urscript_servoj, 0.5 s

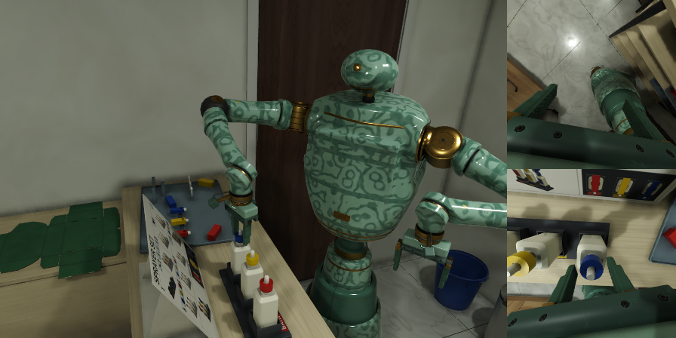R joints 109 40 -121 107 118 -78 104, 445 -201 1019, 0 0 -100, -33 -94 0, 50. L joints 46 74 -61 144 103 -108 101, 270 282 991, 0 0 -100, 0 -100 0, 110. Torso joints 408. Base. Camera 1215 376 1694, -74 -52 -42, -58 82 1
servoj([1.9080, 0.6963, -2.1185, 1.8615, 2.0562, -1.3675, 1.8150]) # right
rq_move(140) # right
servoj([0.7995, 1.2951, -1.0650, 2.5069, 1.7991, -1.8859, 1.7619]) # left
rq_move(0) # left
set_torso([0.408])
set_base([0.000, 0.000, 0.0000])

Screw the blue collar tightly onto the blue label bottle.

servoj([1.7959, 0.7434, -1.9672, 1.8601, 2.0342, -1.4956, 0.7534]) # right
servoj([0.7990, 1.2943, -1.0655, 2.5061, 1.7981, -1.8860, 1.7619]) # left
set_base([0.000, 0.000, -0.0003])
